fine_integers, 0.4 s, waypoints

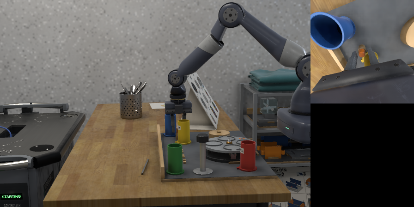R 554 -185 58, -1 0 -100, -100 4 1, 34. Base. Camera 752 1704 534, -5 -98 -19, -100 6 -3
55443,-18544,5817,21779,-22585,-62,3411,0,0,0

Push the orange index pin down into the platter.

55383,-18571,5747,21835,-22642,-72,2711,1,0,0
